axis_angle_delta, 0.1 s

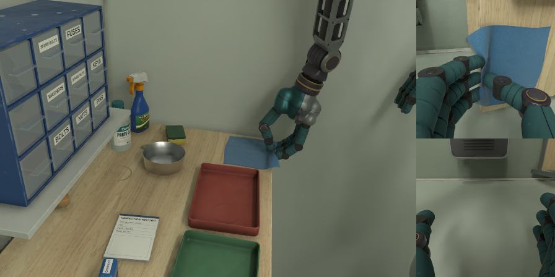R 448 59 242, 0 0 -100, 0 100 0, 202, tips 0 -119 232, 37 116 235, 0 116 235, -37 116 235. L 394 563 37, 0 28 -96, 0 96 28, 0, tips 0 9 228, 37 -12 234, 0 -18 236, -37 -12 234. Camera -722 667 669, 86 10 -49, 15 -99 7

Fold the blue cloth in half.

right position: 0.0 0.0 0.0; rotation: 0.39 -0.91 -0.12 0.1
left position: -0.1 1.2 0.3; rotation: -1.00 0.00 0.00 4.6; gripper: 0.0; thumb: 0.0 -0.4 -0.2; index: 0.0 -0.1 0.1; middle: 0.0 0.4 -0.1; ring: 0.0 -0.1 0.1
